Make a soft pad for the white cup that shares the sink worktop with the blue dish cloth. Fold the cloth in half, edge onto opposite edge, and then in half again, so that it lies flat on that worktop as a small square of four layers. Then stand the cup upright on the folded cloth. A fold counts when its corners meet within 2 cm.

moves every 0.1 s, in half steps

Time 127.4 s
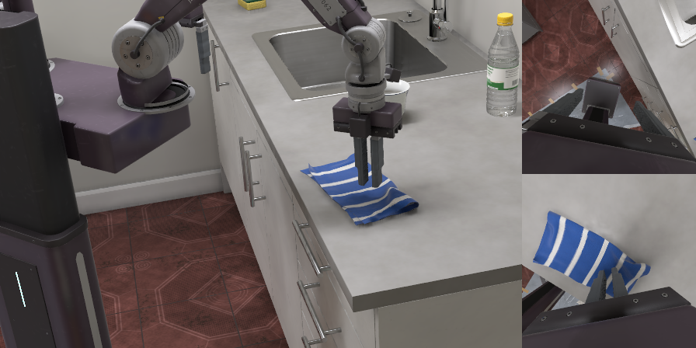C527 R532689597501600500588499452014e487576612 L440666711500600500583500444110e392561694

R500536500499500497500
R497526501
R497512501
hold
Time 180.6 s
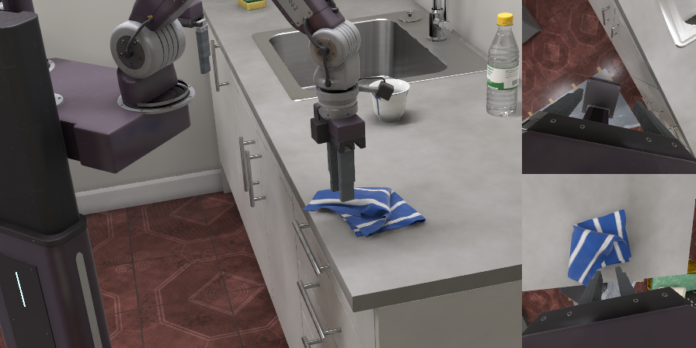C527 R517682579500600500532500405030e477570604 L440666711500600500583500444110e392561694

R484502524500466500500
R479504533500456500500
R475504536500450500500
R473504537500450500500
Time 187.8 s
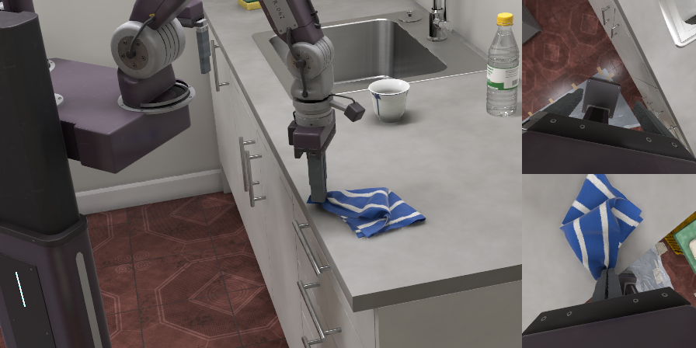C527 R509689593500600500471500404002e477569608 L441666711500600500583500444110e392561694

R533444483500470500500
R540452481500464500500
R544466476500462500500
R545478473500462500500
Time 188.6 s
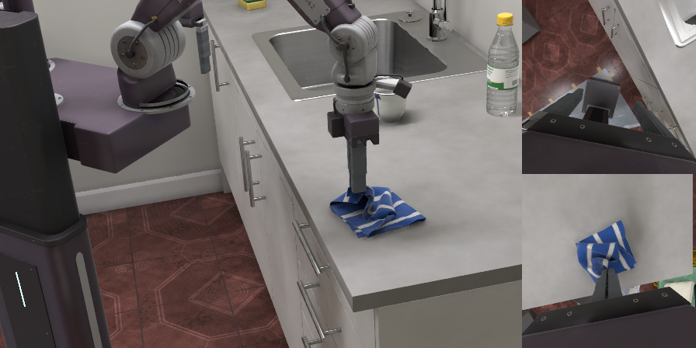C527 R525682581499600500521500402002e481573605 L441666711500600500583500444110e392561694

R516532459499480497500
R506536464498486499500
R501532473498492499500
R499524483
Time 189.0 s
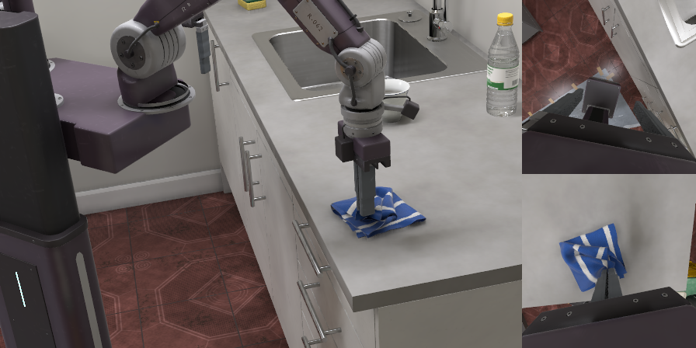C527 R527689574500600500530500405002e484580600 L441666711500600500583500444110e392561694

R498512493
R497502497
hold
hold
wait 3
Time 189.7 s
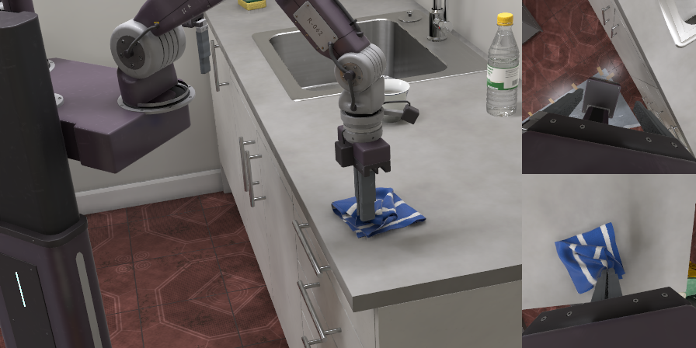C527 R527690573500600499530499405002e485581599 L441666711500600500583500444110e392561694

R501502498
R501506496499500497500
R501510496
R500510500498500499500
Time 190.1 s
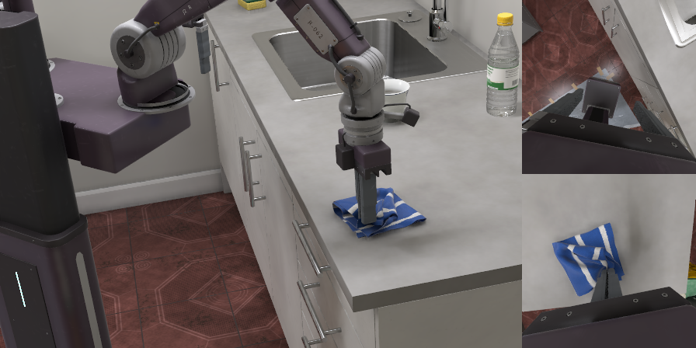C527 R527692572501600499530499405002e485582598 L440666711500600500583500444110e392561694

R499508502
R499506504
R497504503
hold
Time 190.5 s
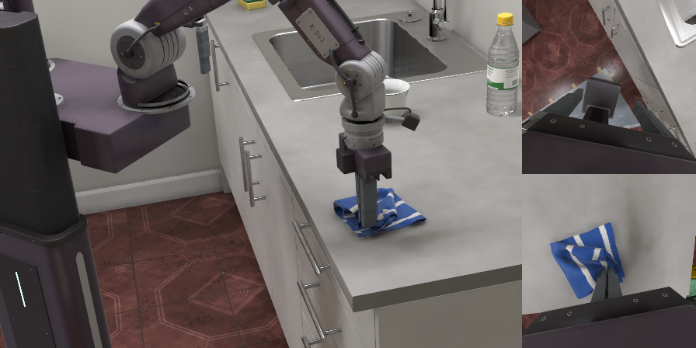C527 R527693572501600498530498405002e486583598 L441666711500600500583500444110e392561694

hold
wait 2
R498500499
R498502499
R497502501
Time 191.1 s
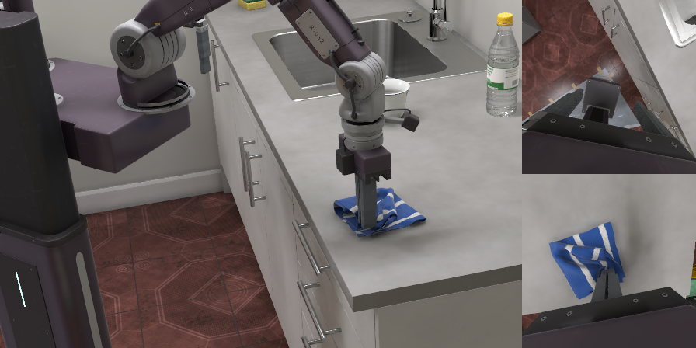C527 R527694572501600498530498405002e486583598 L440666711500600500583500444110e392561694

R500500500500500500510
R501500496
R501500492500500500522
R502498488
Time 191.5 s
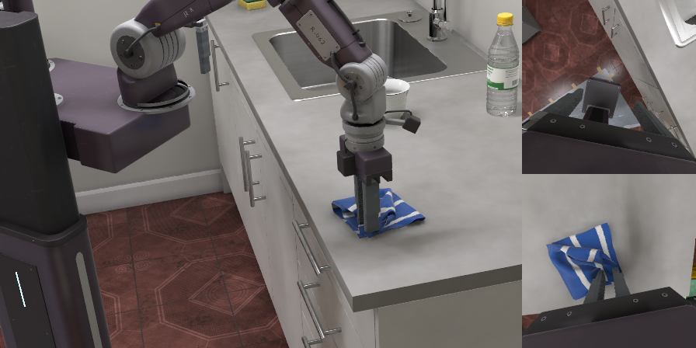C527 R528694572501600499530498405019e486584598 L440666711500600500583500444110e392561694

R502498486500500500512
R505500485
R504500489
R500498494
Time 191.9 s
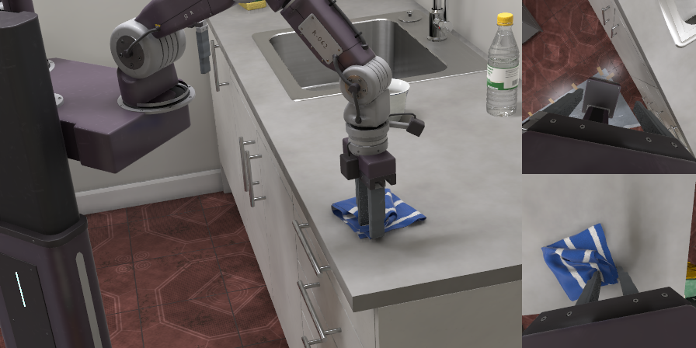C527 R529694568500600499530499405036e487585596 L440666711500600500583500444110e392561694

hold
hold
hold
R499486502
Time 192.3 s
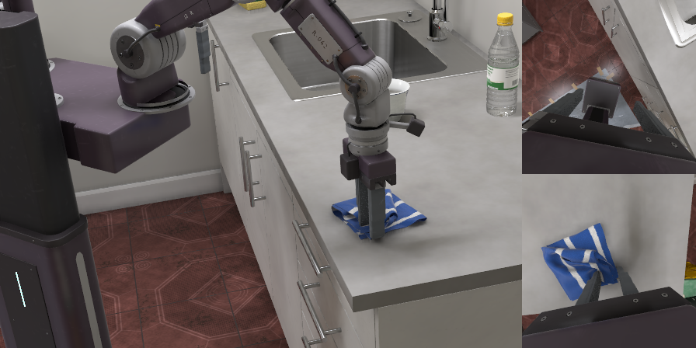C527 R529694568500600499530499405036e487585596 L440666711500600500583500444110e392561694

R499472502500498500497
R497458503502494501496
R495454503502486501500
R492466504502466501496
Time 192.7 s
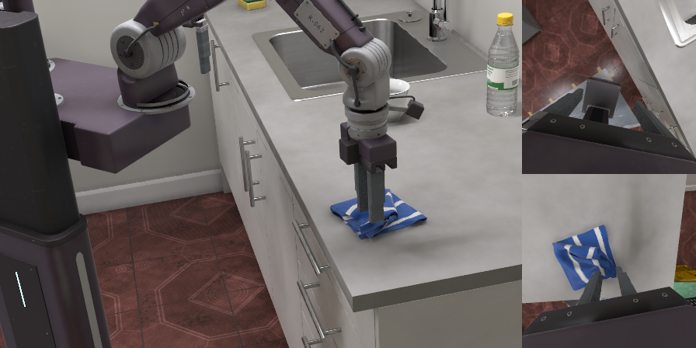C527 R528686568500600499538499407029e484581597 L440666711500600500583500444110e392561694

R494482504500446500492
R494490504500436500500
R494492504500434500494
R492494506500436500500
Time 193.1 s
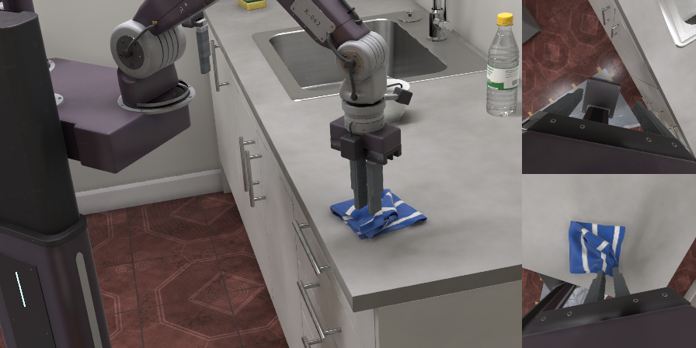C527 R527684569501600500575499434018e483579598 L441666711500600500583500444110e392561694

R492496506500436500495
R494498504500434500500
R494500504498434499495
R494502504498436499500
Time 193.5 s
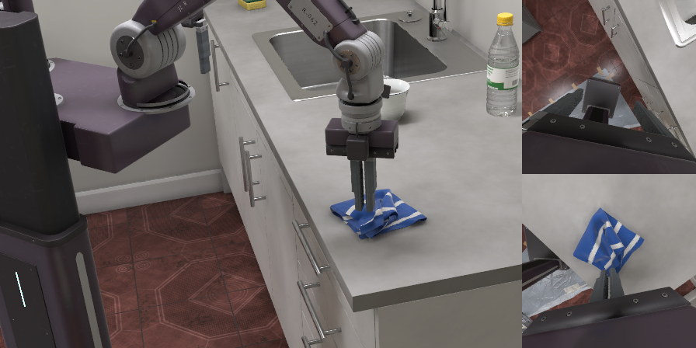C527 R526684570501600500597499475006e482578598 L440666711500600500583500444110e392561694

R495502503500436500500
R497504503500436500500
R497504503500438500493
R497502503500452500500
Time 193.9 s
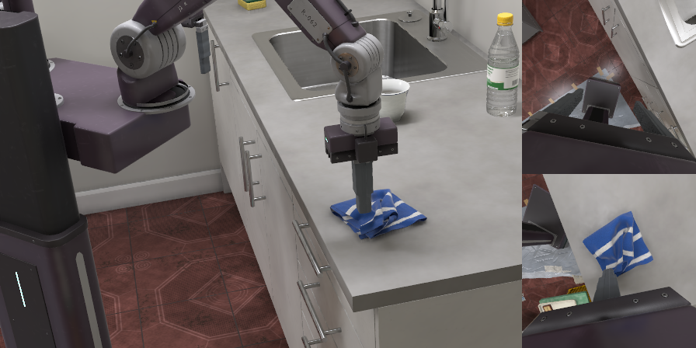C527 R526685570501600500598499520000e482578598 L440666711500600500583500444110e392561694

R497500501500468500500
R497500501500484500500
hold
hold
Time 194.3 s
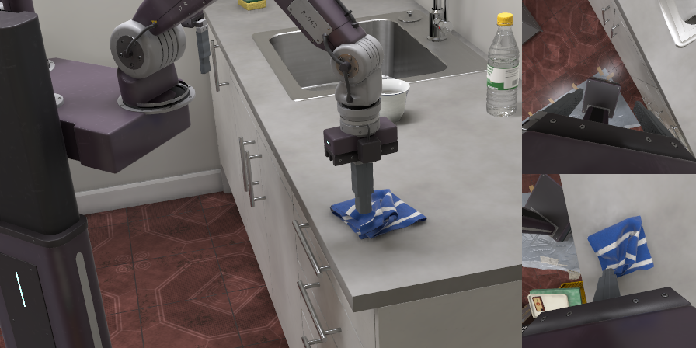C527 R526685570500600500595500530000e483579598 L440666711500600500583500444110e392561694

R499510502499504497500
R501520504499508496500
R503526505501508496500
R501526504501504496500
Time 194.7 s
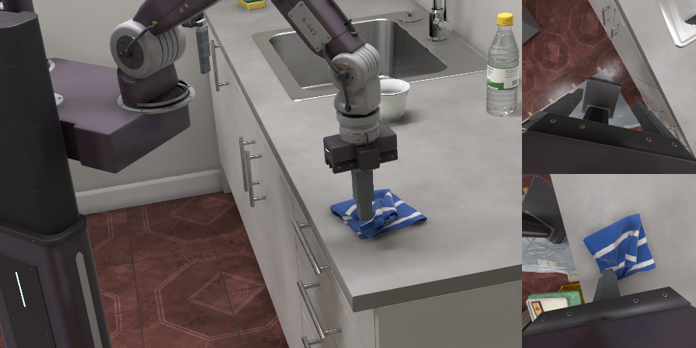C527 R526690571503600500597497526000e483580598 L440666711500600500583500444110e392561694

R499522502
R499516502
R497508501
hold
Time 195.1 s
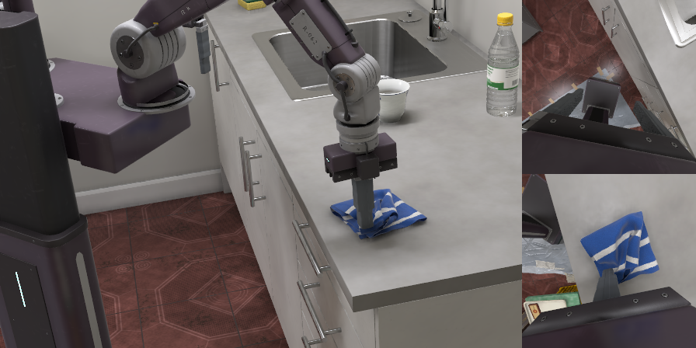C527 R526693571503600500597497526000e484582597 L440666711500600500583500444110e392561694

hold
hold
R499500502
hold
R500502500503502499500
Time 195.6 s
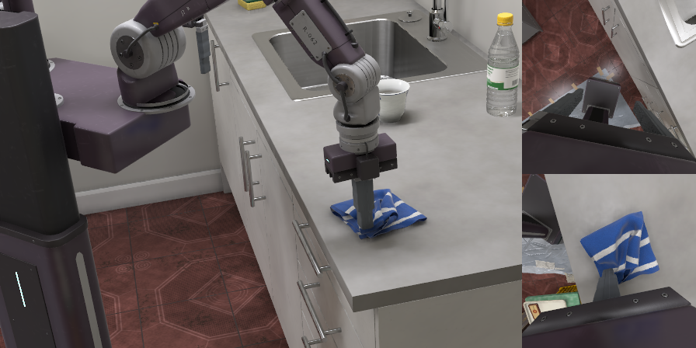C527 R526693571504600501597496526000e485582597 L440666711500600500583500444110e392561694

R500502500
R500502500500500500500
R499502502
R501502503500500500514
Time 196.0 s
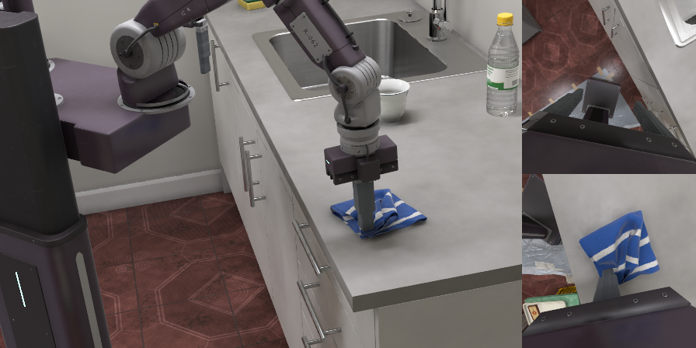C527 R527694571504600501597496525000e485583596 L440666711500600500583500444110e392561694

R507500504
R511500504500500500524
R513500504
R511500506500500500510
